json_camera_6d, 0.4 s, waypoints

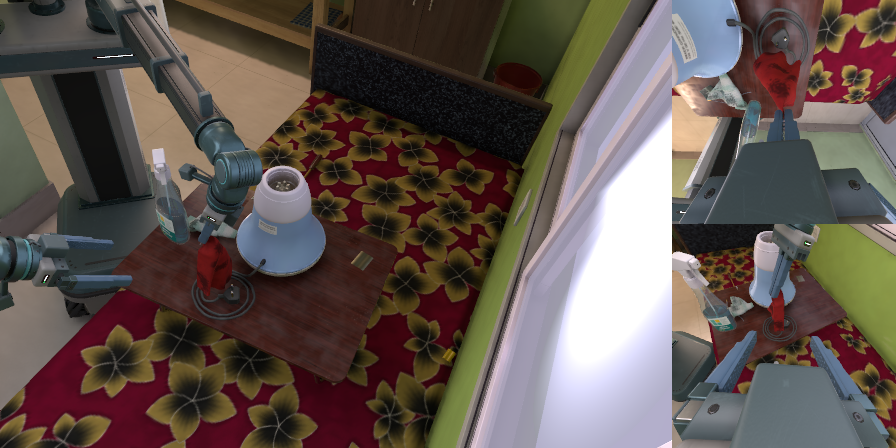R -394 68 875, 57 9 82, 58 66 -48, 80. L -273 25 1027, -44 50 75, -29 71 -64, 2. Camera 1245, 10 -65 -75
{"right": {"position": [-0.394, 0.068, 0.875], "rotation": [0.583, -0.745, -0.323, 0.577, 0.660, -0.481], "gripper": 0.080}, "left": {"position": [-0.273, 0.025, 1.027], "rotation": [0.850, 0.500, 0.167, -0.290, 0.708, -0.643], "gripper": 0.002}}

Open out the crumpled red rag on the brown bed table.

{"right": {"position": [-0.394, 0.068, 0.875], "rotation": [0.585, -0.745, -0.321, 0.577, 0.660, -0.481], "gripper": 0.080}, "left": {"position": [-0.223, 0.052, 1.017], "rotation": [0.877, 0.465, 0.120, -0.289, 0.710, -0.642], "gripper": 0.000}}
